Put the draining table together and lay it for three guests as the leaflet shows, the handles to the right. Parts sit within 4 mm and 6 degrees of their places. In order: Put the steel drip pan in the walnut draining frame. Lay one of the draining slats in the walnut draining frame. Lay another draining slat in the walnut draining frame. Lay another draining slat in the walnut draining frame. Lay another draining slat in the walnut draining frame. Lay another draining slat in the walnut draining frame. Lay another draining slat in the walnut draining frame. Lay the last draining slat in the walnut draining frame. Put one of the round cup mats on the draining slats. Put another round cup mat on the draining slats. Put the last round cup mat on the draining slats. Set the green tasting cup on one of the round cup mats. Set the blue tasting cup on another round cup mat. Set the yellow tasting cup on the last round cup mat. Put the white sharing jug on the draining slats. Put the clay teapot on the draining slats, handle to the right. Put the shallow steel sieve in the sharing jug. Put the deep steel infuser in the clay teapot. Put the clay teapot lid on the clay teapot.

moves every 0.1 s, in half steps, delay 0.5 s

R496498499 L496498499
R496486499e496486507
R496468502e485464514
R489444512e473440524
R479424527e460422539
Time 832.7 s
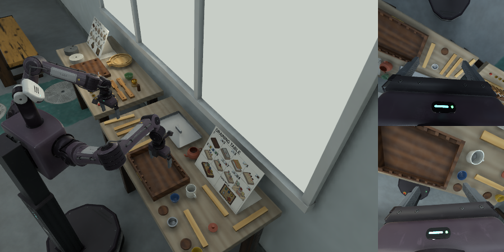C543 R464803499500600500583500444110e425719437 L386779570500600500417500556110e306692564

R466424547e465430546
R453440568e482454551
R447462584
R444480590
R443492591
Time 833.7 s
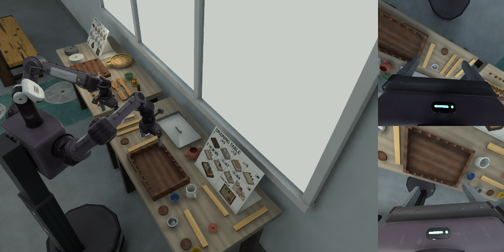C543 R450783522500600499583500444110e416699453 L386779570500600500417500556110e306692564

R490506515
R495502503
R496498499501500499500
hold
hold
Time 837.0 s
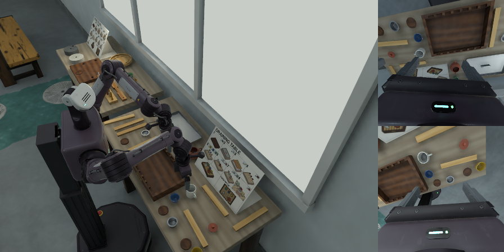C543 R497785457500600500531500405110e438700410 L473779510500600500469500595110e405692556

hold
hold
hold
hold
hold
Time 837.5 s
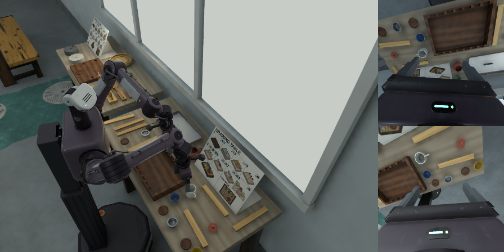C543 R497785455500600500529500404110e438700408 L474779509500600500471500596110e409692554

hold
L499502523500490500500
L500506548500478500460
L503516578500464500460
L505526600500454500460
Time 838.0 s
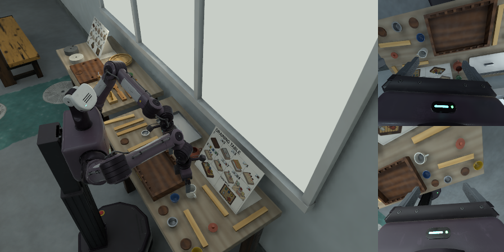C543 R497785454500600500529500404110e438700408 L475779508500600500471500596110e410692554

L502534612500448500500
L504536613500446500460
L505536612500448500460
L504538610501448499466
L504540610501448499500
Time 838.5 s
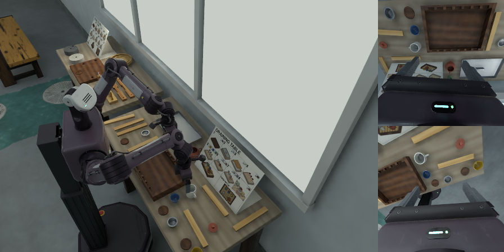C543 R497785454500600500529500404110e438700408 L476782521500600500452500588109e409693560

L504542610500448500500
L507542610500448500500e507552565
L505546609501450499500e510566570
L504550607501450499500e507568565
L503552605500450500500e504562549
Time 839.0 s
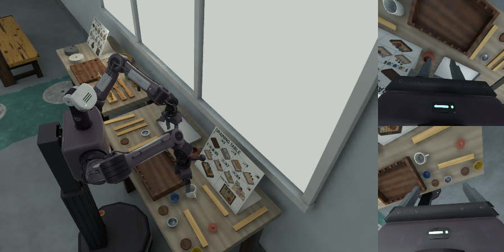C543 R497785455500600500529500404110e438700408 L478792551500600500415500553040e408698579

L503556602500452500500e506554535
L503562599501454499500e509560532
L506566593501454499500e510562528
L505572590501456499500e515568522
L504580583501462499500e518568516
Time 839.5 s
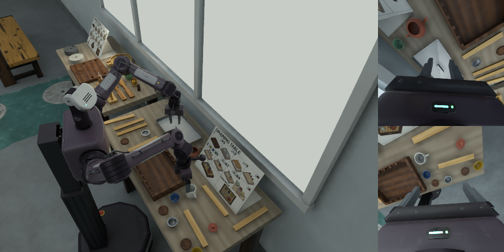C543 R497785455500600500529500404110e438700408 L479806582500600499400500506040e408712597

L503588572500466500500e522574509
L503586554501474499500e520574504
L501578535501482499500
L500560518501490499500
L499540504
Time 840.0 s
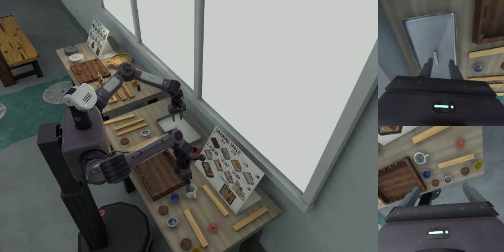C543 R497785455500600500529500404110e438700408 L481825608500600500407500463040e409729607

L499524499e508526497
L499512499e507526495
L499504499
L499500499
hold
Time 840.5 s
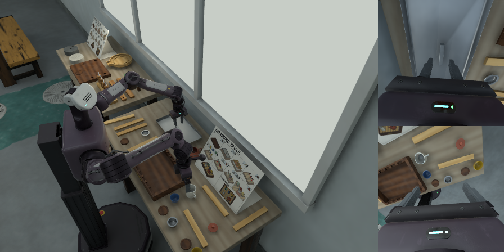C543 R497785455500600500529500404110e438700408 L482846620500600500416500446040e413745608

hold
hold
hold
L496498499
L494496498
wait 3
L497514497500498500500
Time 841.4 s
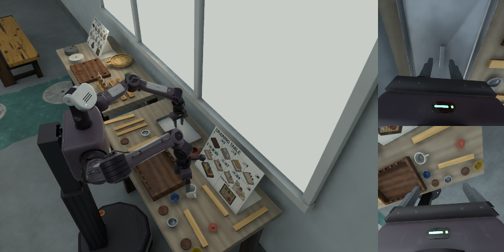C543 R497785455500600500529500404110e438700408 L482849620500600500416500446040e413749609

L497528497
L496536499
L499534499
L497528497
L499518499
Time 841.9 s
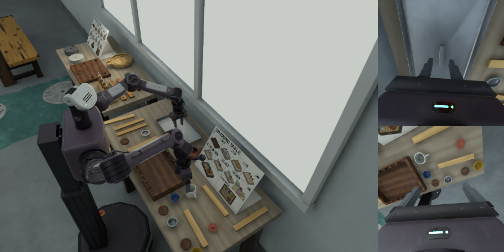C543 R497785455500600500529500404110e438700408 L482849620500600500416500446040e413749609

L496510499
L496504499
hold
hold
L499498499500500500460
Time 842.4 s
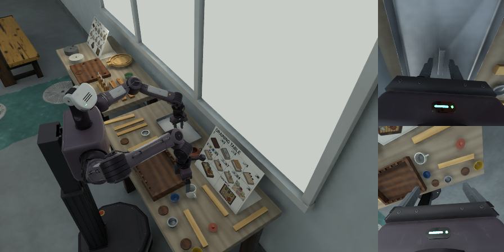C543 R497785455500600500529500404110e438700408 L481858619500600500416500446040e415754607

hold
hold
hold
hold
hold
hold
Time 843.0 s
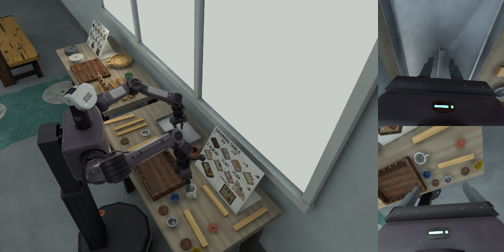C543 R497785455500600500529500404110e438700408 L481859620500600500416500446040e415755607

hold
L496476496
L492452488
L484428464
L472418435
L462428413
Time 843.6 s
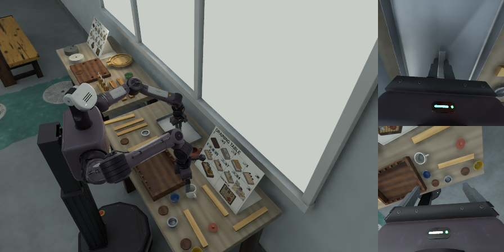C543 R497785455500600500529500404110e438700408 L481859619500600500416500446014e415755607

L456448399
L455466391
L457476389
L454486389e508494494
L452490388e515494489
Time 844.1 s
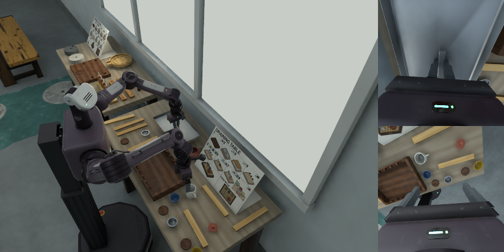C543 R497785455500600500529500404110e438700407 L477844610501600501416501446014e409747612

L451492387e522494485
L451494387e535484472
L452498388e543486466
L454500387e549494460
L452502388e554504451
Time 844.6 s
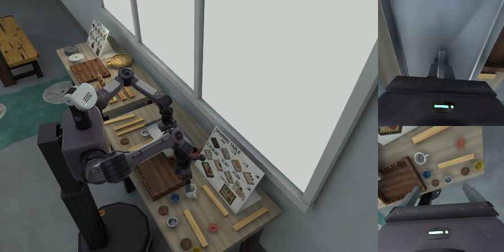C543 R497785455500600500529500404110e438700408 L465838580500600501416501445014e404743614

L454504392e555508447
L456508402e552510444
L461510415
L472510438
L481510461
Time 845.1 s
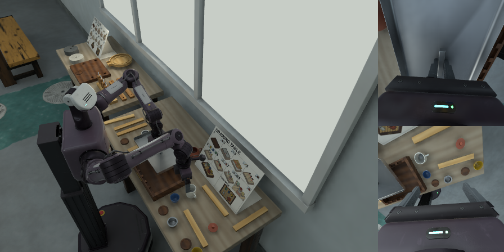C543 R497785455500600500529500404110e438700408 L453838549500600501416501445014e414740607

L489510482
L495506493
L496502499
hold
L497496500
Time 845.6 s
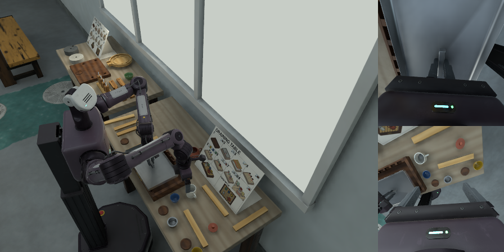C543 R497785454500600500529500404110e438700408 L444840527500600501416500446014e427743592

hold
hold
hold
hold
hold
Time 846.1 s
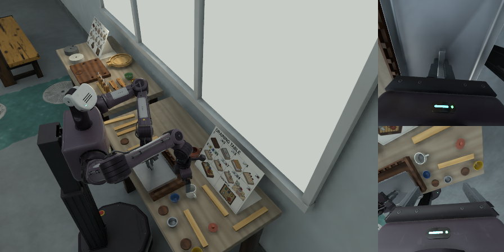C543 R497785455500600500529500404110e438700408 L442843524500600500416500446014e429745590

L497498503
hold
L497496503
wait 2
L509498508
L522500517
L530500524500498500500
L531500525
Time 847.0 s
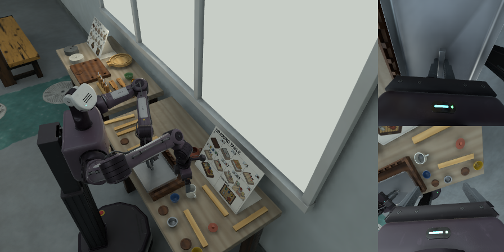C543 R497785455500600500529500404110e438700408 L443843524500600500416500446014e429745590

L525504520499498499500
L515510513
L505518507
L500526503
L497530500
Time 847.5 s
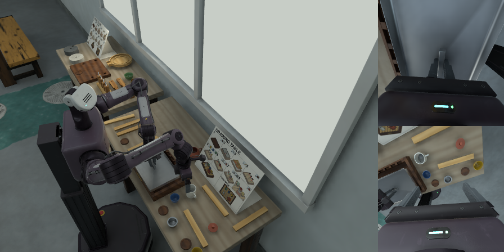C543 R497785454500600500529500404110e438700408 L447843527500600500416500445014e428745592

L497530500
L497526500
L497518500
L497510500
L499502501
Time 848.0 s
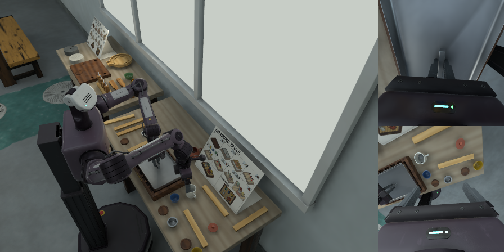C543 R497785455500600500529500404110e438700408 L451848531500600500417500445014e427748593

L499498501
hold
hold
hold
hold
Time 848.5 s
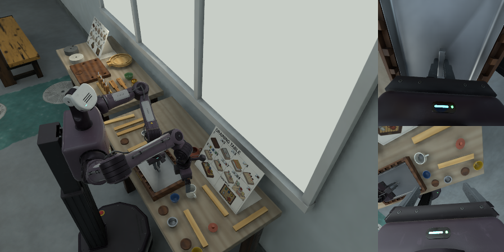C543 R497785455500600500529500404110e438700408 L451855530500600500417500445014e428752592

L497502500
L497508500500500500516
hold
hold
hold
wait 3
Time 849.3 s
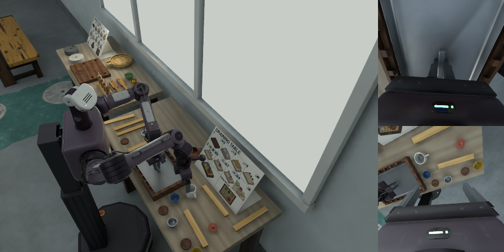C543 R497785455500600500529500404110e438700408 L451857530500600500417500445014e429753591

hold
L497476500
L499454501
L497446503
L496452504500500500520e495468503
L498466517500496500500
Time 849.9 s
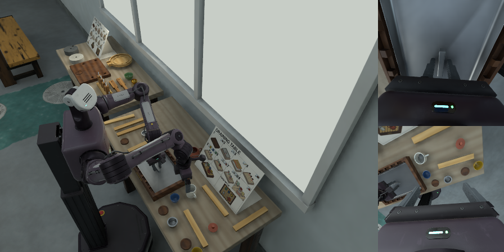C543 R497785455500600500529500404110e438700408 L451857530500600500417500445030e429753591

L501480538500490500500
L500490575500480500500
L499494606500472500500
L499496619500468500500
L499496622500466500500
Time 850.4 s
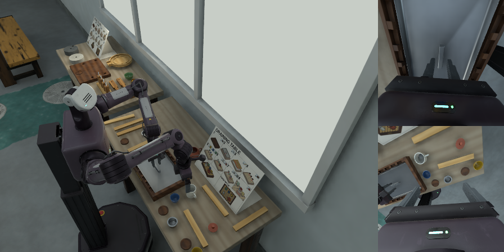C543 R497785455500600500529500404110e438700408 L451848530500600500417500445030e427746593

L500498620500466500500
L502500622500466500500e429498544
L503498620500466500500
L500498620501466501500
L500500620501466501500
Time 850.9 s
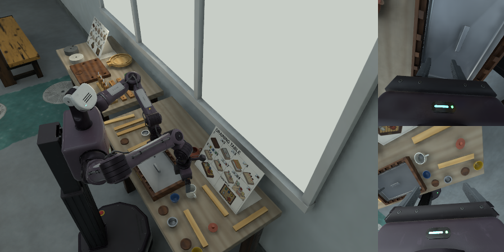C543 R497785455500600500529500404110e438700408 L452844552500600500430500429050e413744608

L500502620501466499500
L501502619501468499500
L501502616500468500500e486498504
L502504606501470501500e496498502
L503504591503474500500
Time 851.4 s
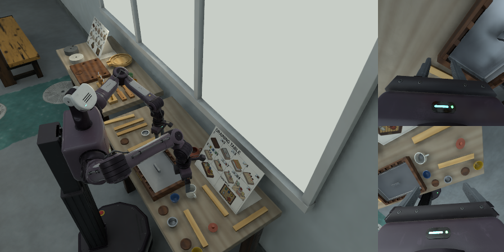C543 R497785455500600500529500404110e438700408 L452843586500600499457499410050e393745620

L498508562501482499500
L499506537501490499500
L500502516
hold
hold
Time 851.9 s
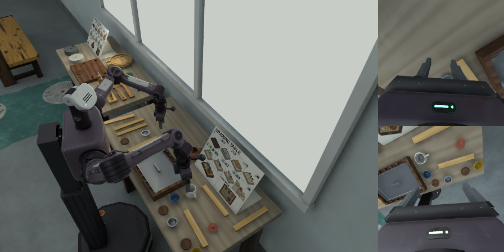C543 R497785455500600500529500404110e438700408 L453844616500600499484499401050e385746623

L499498499
hold
B500498503
B502493513
B504485527
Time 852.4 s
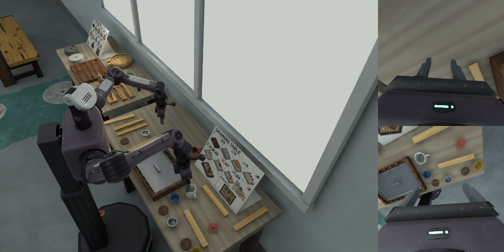C543 R497785455500600500529500404110e438700408 L453846629500600500496500400050e385747623

B507477540
B509470551
B511465560
B512461568
B512459572
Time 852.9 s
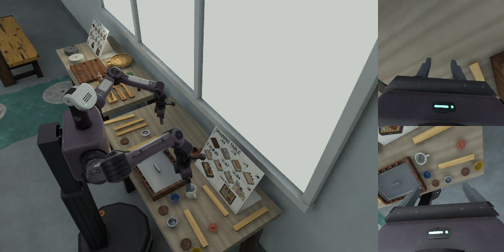C543 R498785456500600500530500405110e440700408 L452846629500600500496500400050e383747622

B513459572
B513461570
B512463566
B510467559
B508472549
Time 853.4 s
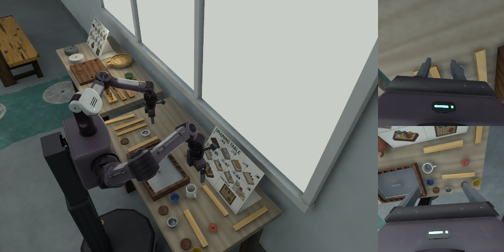C543 R514785470500600500549500413110e466700411 L432846629500600500518500402050e367747609

L497498497 B506479537
B504487524
B501494510
hold
hold
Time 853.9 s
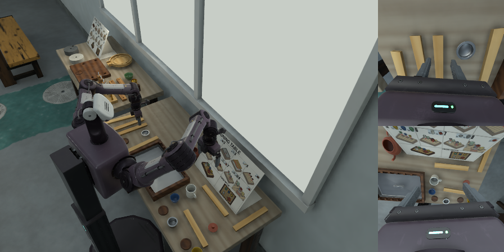C543 R528785491500600500570500429110e497700422 L408846625500600500542500409050e350747588

hold
hold
hold
L500508500
L499518499
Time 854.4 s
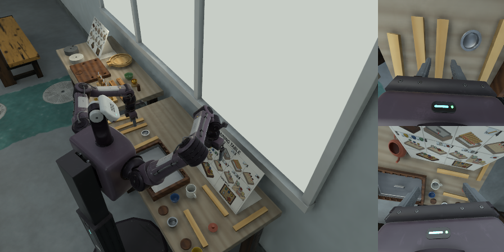C543 R531785498500600500576500435110e506700427 L401846622500600500549500413050e346747581

L499520499
L497516500
L497510500
L499506499
L500502497
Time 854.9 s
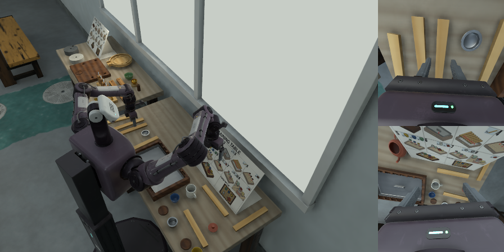C543 R531785498500600500576500434110e506700427 L401847622500600500549500413050e346748581

hold
hold
hold
hold
hold
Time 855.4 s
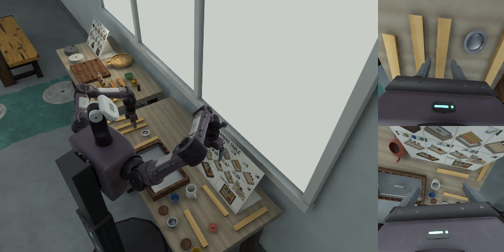C543 R531785499500600500576500434110e506700427 L401851623500600500549500413050e348749582

L501496496
hold
L500498497
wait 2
L499510499
L499522499
L499528499
L499528499500500500500
L499522499
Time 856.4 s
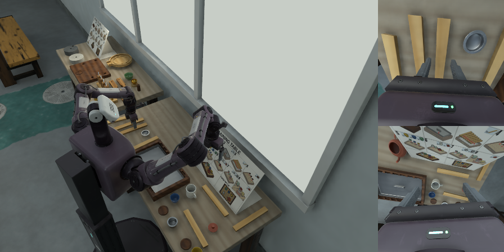C543 R531785498500600500576500434110e506700427 L401851622500600500549500413050e348749582

L500516497
L500508497
hold
hold
L500498497500500500460
